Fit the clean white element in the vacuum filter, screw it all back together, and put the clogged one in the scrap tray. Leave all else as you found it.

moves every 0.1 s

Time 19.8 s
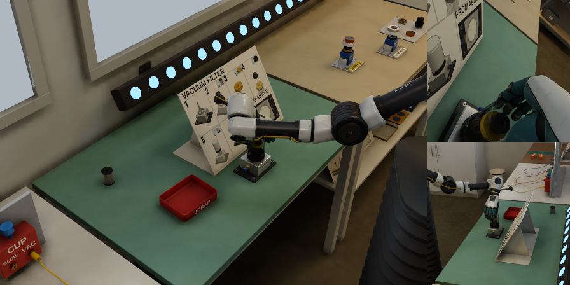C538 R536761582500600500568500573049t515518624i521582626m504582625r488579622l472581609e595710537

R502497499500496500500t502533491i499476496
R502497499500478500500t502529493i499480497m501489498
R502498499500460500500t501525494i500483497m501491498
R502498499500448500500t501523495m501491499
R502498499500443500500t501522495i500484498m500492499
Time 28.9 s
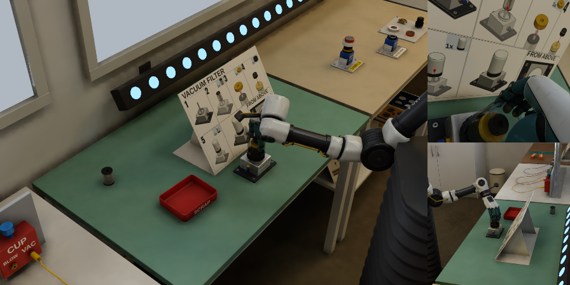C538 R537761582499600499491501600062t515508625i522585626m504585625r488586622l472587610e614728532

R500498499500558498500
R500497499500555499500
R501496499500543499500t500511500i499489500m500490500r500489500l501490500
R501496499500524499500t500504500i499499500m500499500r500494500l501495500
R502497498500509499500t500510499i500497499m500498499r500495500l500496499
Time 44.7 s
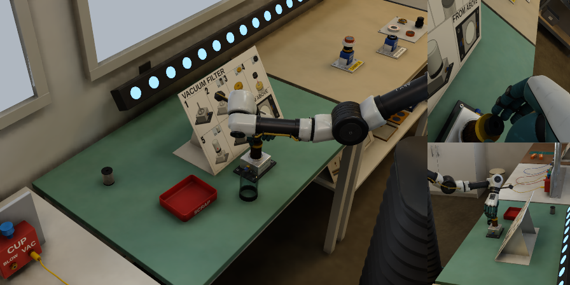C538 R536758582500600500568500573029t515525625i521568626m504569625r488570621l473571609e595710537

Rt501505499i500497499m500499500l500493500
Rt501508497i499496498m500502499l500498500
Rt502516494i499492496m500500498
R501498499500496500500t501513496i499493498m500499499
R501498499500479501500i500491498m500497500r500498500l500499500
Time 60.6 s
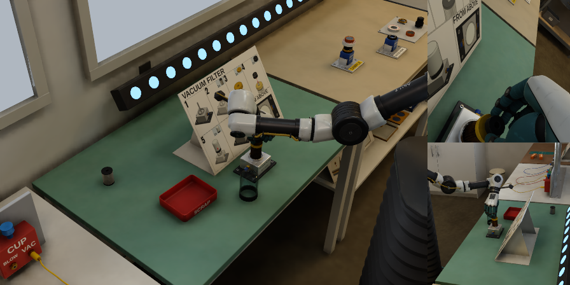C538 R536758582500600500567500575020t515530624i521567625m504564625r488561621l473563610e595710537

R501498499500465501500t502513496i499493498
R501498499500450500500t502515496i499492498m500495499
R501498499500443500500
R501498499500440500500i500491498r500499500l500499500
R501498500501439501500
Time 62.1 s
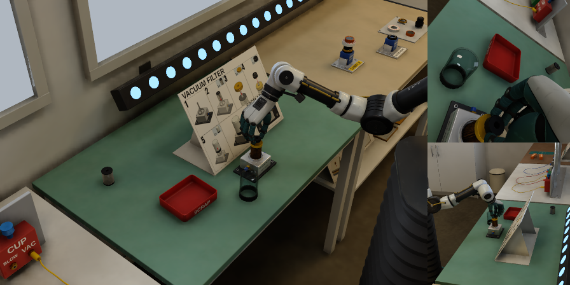C538 R537758583500600501426501432019t516531624i521566625m503563625r488560621l473562610e626725568

R500498499499446499500
R500498499499451499500
R500498499499456499500
R501498498499462499500t499511497i499493498m501497499
R501498498500474499500t499503499i500497499m500499499
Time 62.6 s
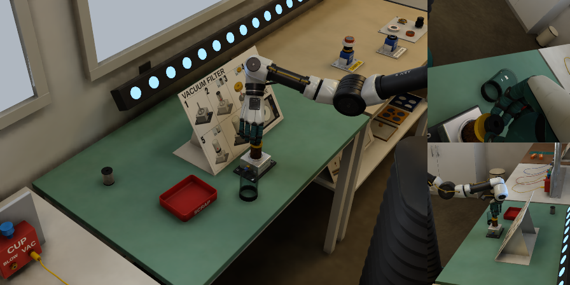C538 R536758583499600500495500400019t516531624i521567625m504563625r488560621l473562610e603707567

R502498498500490499500t500498500i500501500m500501500r500501500l500501500
R502498498500510499500t499496500i500503500m500503500r500504500l500504500
R503498498500527499500t500495500i500505500m500506500r500506500l500506500
R503498499500537499500t499493500i500505500m500508500r500511500l500510500
R503498498500545500500i500501500m500506500l500509500
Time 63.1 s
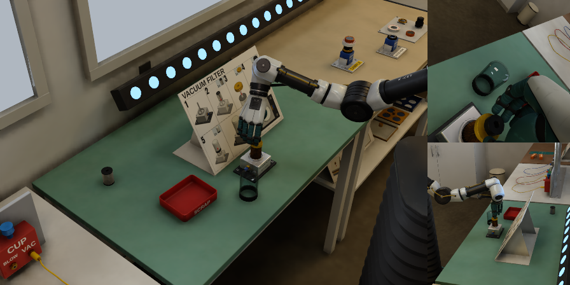C538 R536758583500600501461501408032t516524624i522573626m503570625r487568621l473570610e610714569

R502498498500551500500t499497500
R502499497499555500500
R501499498499557501500
R500499497500556501500
R500498498500556500500
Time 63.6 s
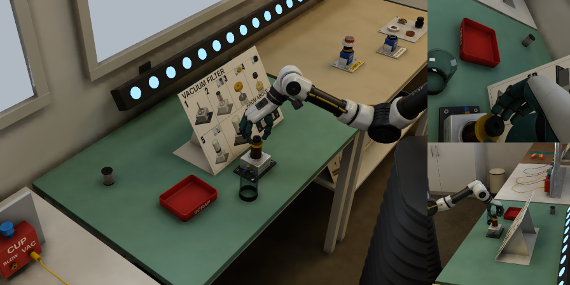C538 R537758582500600499402500481034t515522624i522571625m503572625r488572621l473574610e631730563

R500498498500557500500i499500500
R500499498501558500500
R500499498501558499500
R500499498501560499500
R500499498501562499500
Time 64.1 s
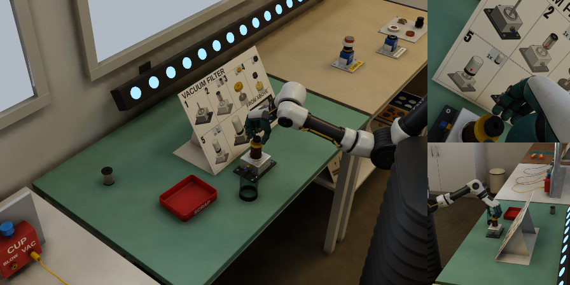C538 R537758582499600499434500575034t515522624i521571625m503572625r488572621l473574610e626735539

R499499498501563498500
R499498498501563498500
R499498498501561499500
R499498499500559499500
R500497499500557499500
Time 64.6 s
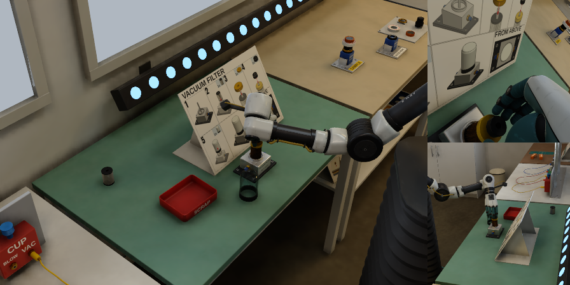C538 R536758582498600499537501593034t515522624i521571625m503572625r488572621l473574610e606722533

R501496499500548498500t500507500i500495500m501492500r500492500l500493500
R501496498500529498500t500510500m501490500r500490500l500490500
R501497499500512499500i500495500m500495500r500495500
Rt500503500i500494500m499500500r500496500
Rt500500499i500498499m500498499r500496500l500497499
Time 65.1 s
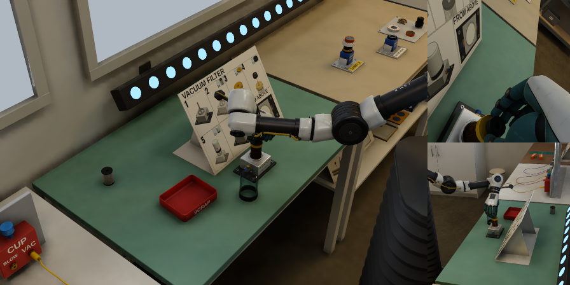C538 R536758582500600500568500573022t515529624i521566626m504566626r487564622l473564610e595710537

Rt501507498i500496499m500496499
R501498498500500500500t501511497i500495498
Rt500507498i500497499m500498499
Rt500508498i500496499m500497499
Rt500509498i500494499
hold
R502497499t500510497i499493498m501496499l500499500
Rt500511497i499492498m501495499r500499500l500498500
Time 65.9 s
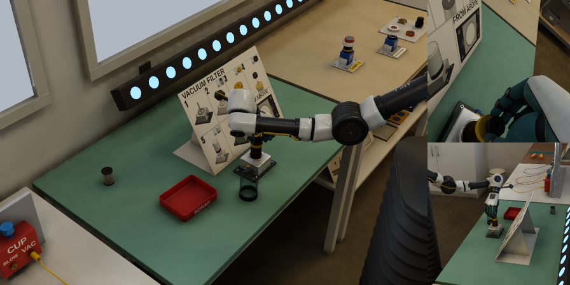C538 R536758582500600500568500574020t516530624i521566625m504564625r488560622l472562609e595710537

hold
Rt500512497
Rt500511497i500493498
Rt500512497
R501498499500485500500t500513496i500492498
R501498498500465500500t500511497i499493498
R502498498500450501500t500512496
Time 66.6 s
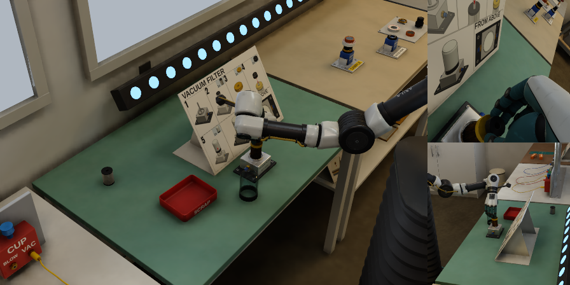C538 R536758582500600499542501591020t516530624i521565625m504564626r488559621l472560609e600716535

R502498498500444501500t501513496i499492498
R502498499501440500500t500516495i500491497m500495498
R502498499501438500500i500490497
R502498500500437501500
R502498500500437501500
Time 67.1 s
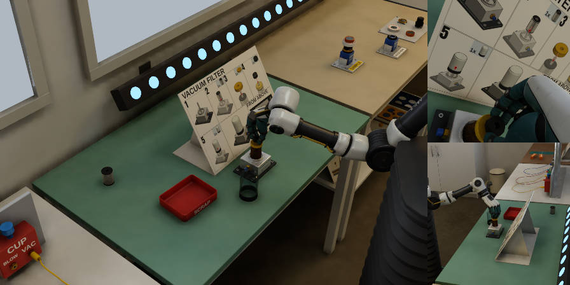C538 R537758582501600499439501579019t517531624i522566625m504564625r488559621l472560609e622733535

R501497500500440501500
R501497500500442501500
R501498500500444501500
R500498500500444500500
R500497500499443500500
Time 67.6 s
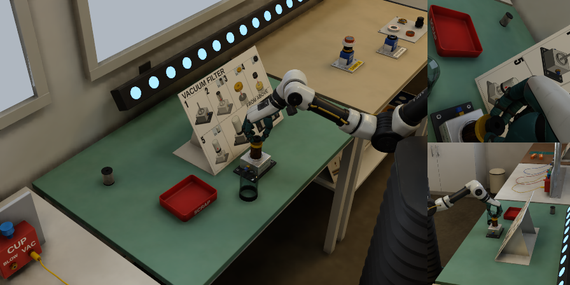C538 R537758582501600501401501489019t516531624i522566625m504564625r488559621l472560609e632733556

R500498500499443500500
R500498500499444500500
R500497500499444500500
R500497500498445499500
R500497500498449499500
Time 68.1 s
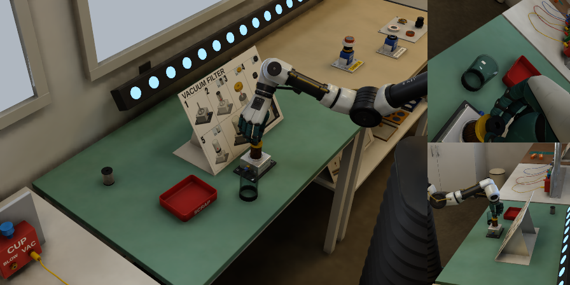C538 R537758583500600501455501411019t516531624i522566625m504564625r488559621l472560609e617719569

R500497499499455500500
R500497499500461500500t499511497i499492498
R500497498500474499500t500504499i500497499m500498499
Rt500499500i500501500m500501500r500501500l500501500
R501497499500511500500t500497500i500503500m500504500r500504500l500504500
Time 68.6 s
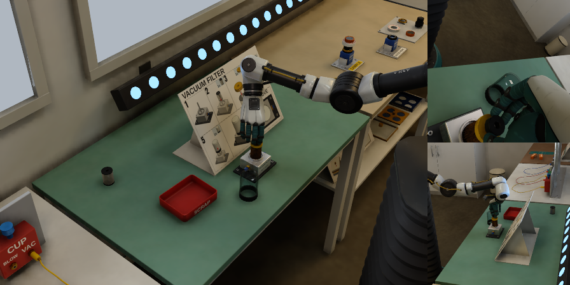C538 R536758583500600500498500400022t517529624i522567625m504565625r488559621l472561609e600704566

R502498499500528500500t499495500i500505500m500506500r500506500l500506500
R503498499500539500500t499493500i500506500m500507500r500512500l500511500
R502498498499547500500t499495500i499504500m500504500l500510500
R502498498499552500500i499500500
R501498497500555500500
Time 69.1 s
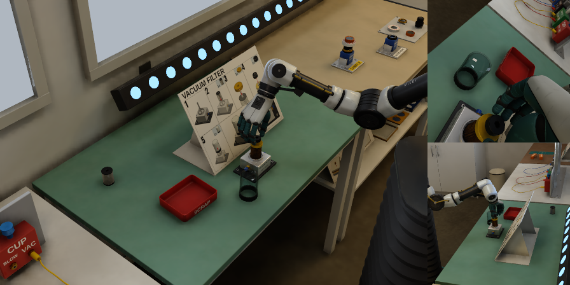C538 R537758583501600500428501430034t516523624i521572625m504571625r487572622l472573609e621721570

R500498497500556501500
R500498497500557501500
R500499498500557501500
R500499498500557500500
R500499498501556500500
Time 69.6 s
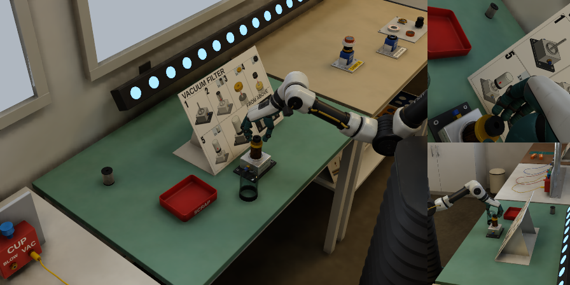C538 R537757582499600499403500524034t516523624i521571625m504571625r488572622l472574609e632734553

R500498498501555499500
R500499498501559499500
R500499498501562499500
R499499498501563499500
R498498498500563499500
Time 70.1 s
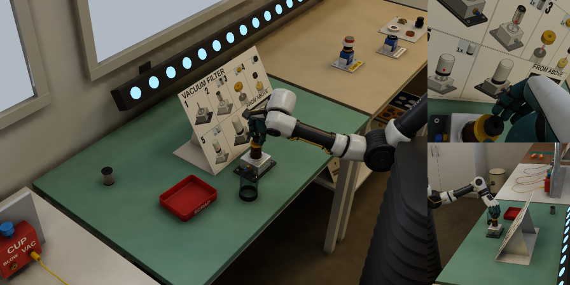C538 R537758582499600499475501597034t516523624i521571625m504571625r488572622l472574609e619731533

R498498498500561499500
R499498499501559498500
R500498499500556498500
R501496499500547499500t499507500i500495500m500495500r500492500l500494500
R502496499500529499500t499510500r500490500
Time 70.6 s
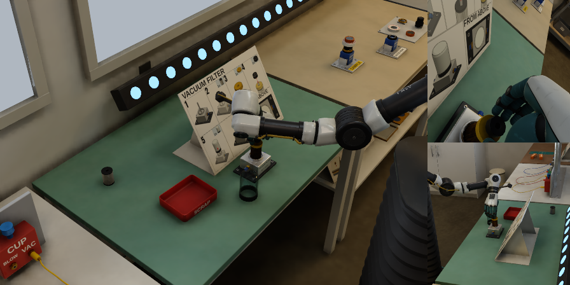C538 R536758582499600500564501577028t515526624i521569625m504569625r487568622l472571609e598714536

R502497499500512499500t500504500i500495500m500495500r500495500
Rt500503500i500495500m500495500r500496500l500495500
Rt500499500i500499500m500497500r500497500l500495500
Rt500507498i500497499m500499499
Rt501514496i500494498m501499499
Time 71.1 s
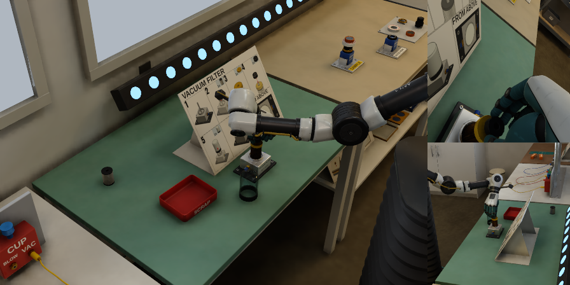C538 R537758582500600500568500574021t515529624i521566625m504564625r487561622l472564609e595711537

Rt502518494i500492497m501498498
Rt502516496
R501498499500486500500t501515496i499491498m500496499r500499500l500499500
R501497499500465500500
R502498499500450501500
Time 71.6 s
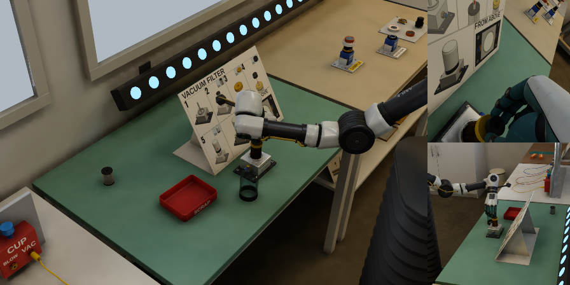C538 R536758582500600499541501591019t515531624i521566626m504564625r488560622l472562609e600716535

R502498499501444501500
R502498499501440500500
R502498499501439500500
R502498500500437500500
R501498500500437501500
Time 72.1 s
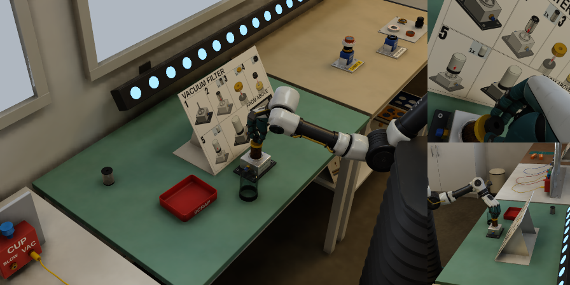C538 R537757582501600500439501580019t516531624i521566626m504564625r488560622l472562609e622732535

R501498500500439501500
R501498500500442501500
R500498500500443500500
R500498500499443500500
R500498500499443500500
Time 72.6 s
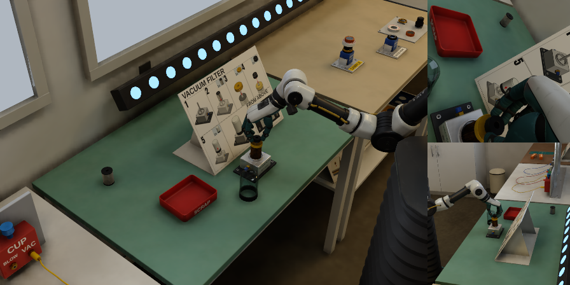C538 R537757582500600501401500489019t516531624i521566626m504564625r488560622l472562609e632733557

R500498500499443500500
R500498499499443500500
R500498499498444499500
R500498499498445499500t498514496i500490497
R500498499499449500500
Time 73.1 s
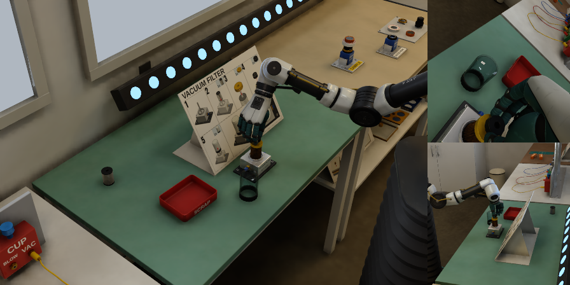C538 R537757583500600501455500411019t516531624i521566626m504564625r488560622l472562609e617719569

R500498499499454500500
R500498499500461499500t499511497i499492498m500497499
R501497498500474499500t500503499i499497499m500499499
Rt500499500i500501500m500501500r500501500l500501500
R501498499500511500500t500497500i500503500m500503500r500504500l500504500
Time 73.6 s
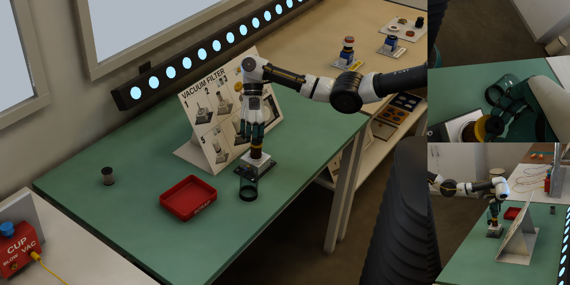C538 R537757583500600500499500400022t516530624i521567626m504565625r488560622l472563609e600704567

R502498499500528500500t500495500i500505500m500505500r500506500l500506500
R503498499500539500500t499493500i500506500m500506500r500511500l500510500
R502498498500546500500i500504500
R501499498500553500500i500501500
R501499497500555501500i500498500
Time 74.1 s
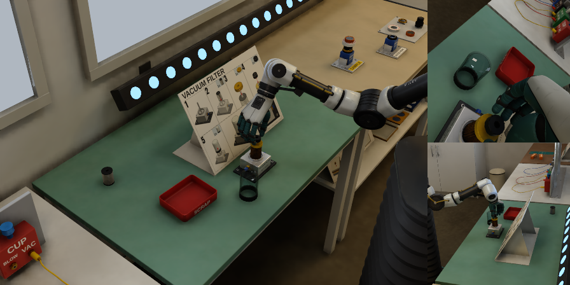C538 R537757583501600501428501431035t515522624i521573626m504571625r487572622l472573609e620721569

R501498497500556501500
R501498497499556501500
R500499498500557501500
R500499498500556500500
R500499498501555500500
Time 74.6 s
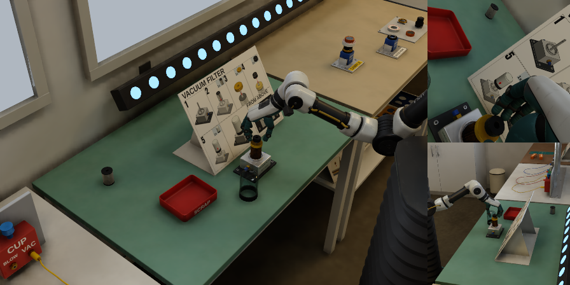C538 R537757582499600499403500523034t515522624i521571626m504571625r487572622l472573609e632734554

R500499499501556499500
R500500498501559499500
R499499498501561499500
R499499498501562499500
R499498498501563499500
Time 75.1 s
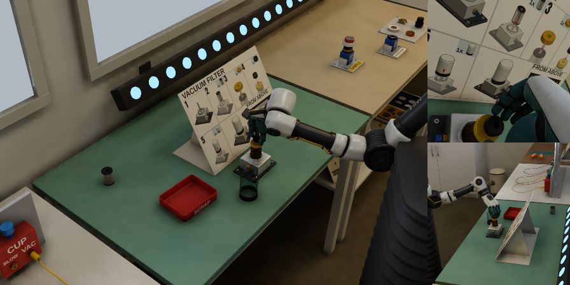C538 R537757582499600499474500597034t515522624i521571626m504571625r487572622l472573609e619731533

R499498498500561498500
R499498499500560498500
R499497499500557499500
R501497499501548499500t500508500i500494500m500492500r500492500l500495500
R502496499501528499500t500510500m500490500r500490500
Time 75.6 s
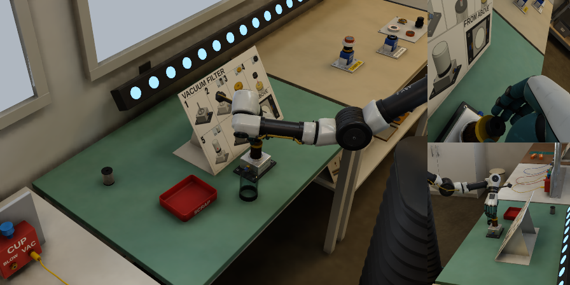C538 R536758582499600500564500577028t515525624i521568626m504568625r487568622l472571609e598714536

R502497499500513499500t500505500i500494500m500495500r500495500l500495500
Ri500494500m500496500r500496500l500495500
Rt501505499i499496499m500500499r500496500l500493500
Rt501512497i499494498m500498499
R500498498
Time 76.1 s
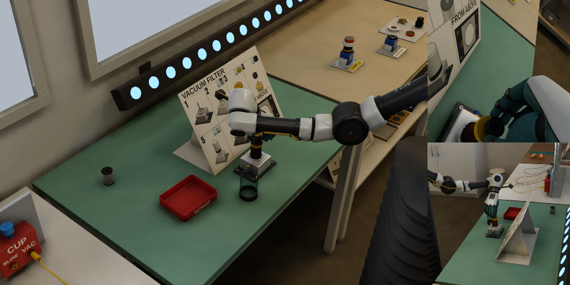C538 R537757582500600500568500573021t515529624i521565626m504564625r487560622l472562609e595711537

R500498498500493500500t501507498i500496499m500499500
R501498498500474500500t501507498i500495498
R502498498500456500500t501508498i500493498m501498499
R502498498500445500500t500510497i499492498m501497499
R502497499500441501500t499512497i499491498
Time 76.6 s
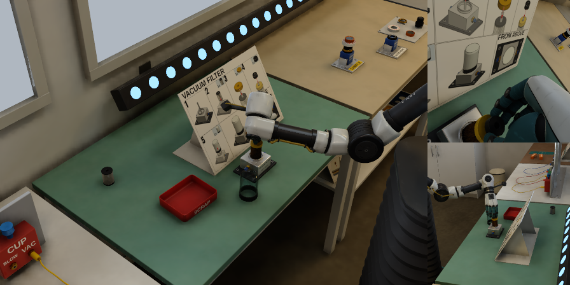C538 R537757582500600499510501599020t516530624i521566626m504564625r487560622l472562609e607723533

R502497499500439501500t499513496m500496499
R502497499501438501500t499514496i499490497
R502497500501438501500
R502497500501438501500
R501496500500441501500
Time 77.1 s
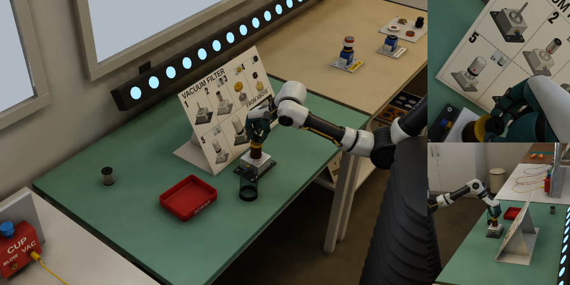C538 R537757582500600500417500555019t517531624i521566626m504564625r487560622l472562609e627735540

R501496500500443500500
R501496500500444500500
R500496500499444500500t498513496i500489497
R500496500499443500500
R500496500499442501500
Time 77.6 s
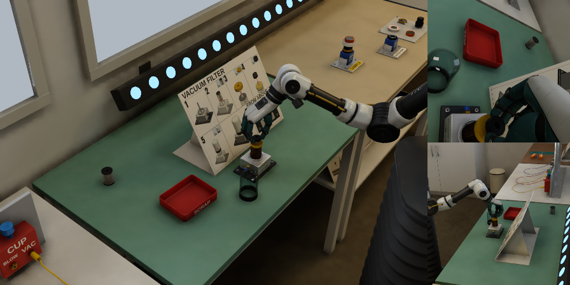C538 R537757582501600501409501458019t515531624i521566626m504564625r487560622l472562609e630729563

R500496500499443500500
R500496500499444500500
R500496500499445500500
R499496500499452500500
R499496499499456499500
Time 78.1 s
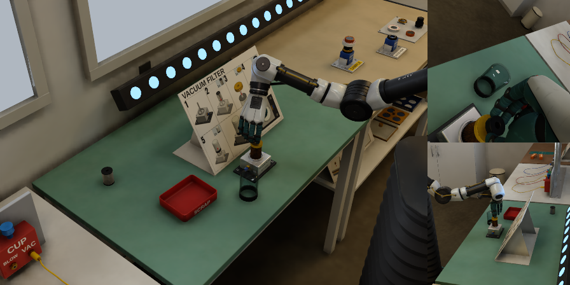C538 R537757583499600501479501402019t515531624i522566626m504565625r487560622l472562609e609713569

R500496499499467499500
R501495498499483500500
hold
Rt500510497i499492498
R501498499t500507498i499493498
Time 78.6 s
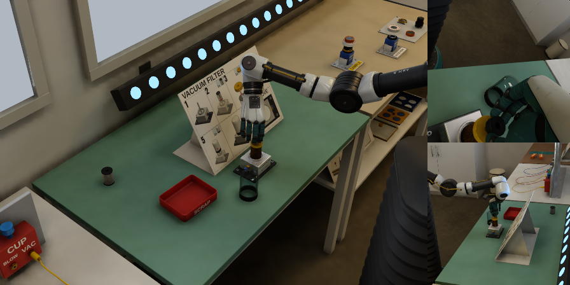C538 R537756583500600500502500400019t514531624i522565626m504565626r487560622l472562609e600704567

hold
Rm500496498
hold
R502492499501505500500
R502481500501513500500
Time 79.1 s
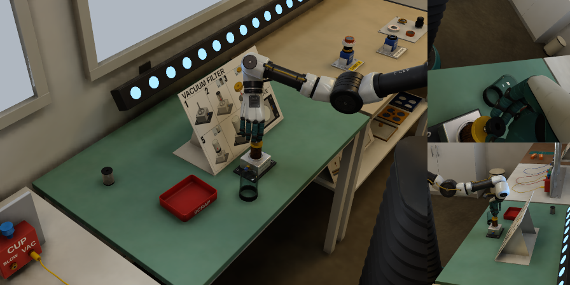C538 R537755583500600500497500400020t514530624i521565625m504564625r487560622l472562609e601705567

R506476505500523500500
R511479510500531500500t501510497
R514488512499537500500t502512497i500493498
R513497511499540500500t502514496i500492498
R513504512499542500500i499491498m501496499
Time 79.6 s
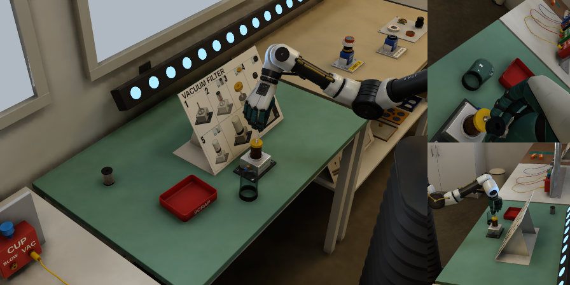C538 R542748588500600500440500420019t514530624i522565625m504564625r487560622l472562609e620717576

R514509514500542500500t501515495i499490497m501494498r500498500l500499500
R516512517500542500500t501515496
R517514518500542501500
R517514517500541501500
R517515517500542500500
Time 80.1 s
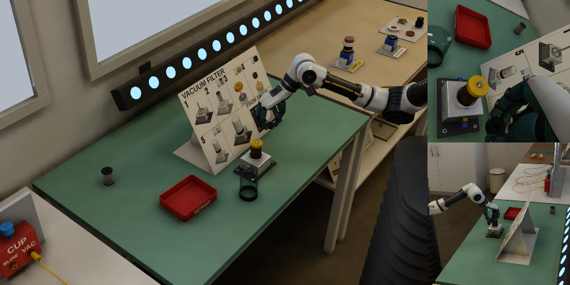C538 R550756597500600500402500482019t514530624i522565625m504564625r487558622l472561609e645725580

R515515515500541500500
R511515512500539500500
R509518509501531500500
R509525509501519499500
R508532507500509499500
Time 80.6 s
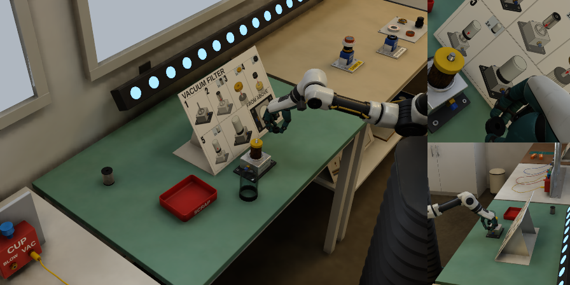C538 R556766604500600500406500534019t514530624i522565625m504564625r487558622l472561609e653731572

R505536505t502513497i499491498
R502536501t502510497i499493498m500496498
R500534499m500496499
R500529498
R500521499t500511497
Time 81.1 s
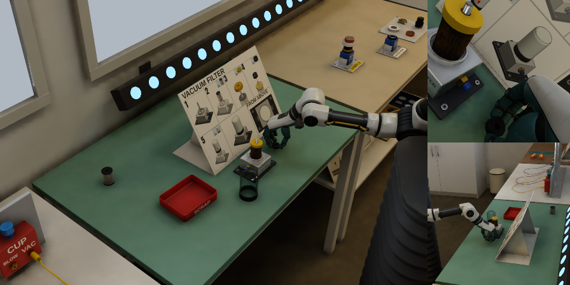C538 R556784605500600499406500535019t515530624i521565625m504564625r487558622l472561609e653734566

R500512499
hold
hold
hold
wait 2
R500499499
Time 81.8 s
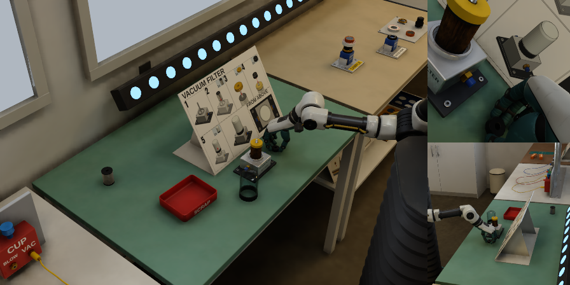C538 R556786605500600500406500535019t515530624i521565625m504564625r487558622l472561609e652735565

R499499500
hold
hold
hold
Rt500505499i500496499m500498499
Rt499500500i500499500m500499500
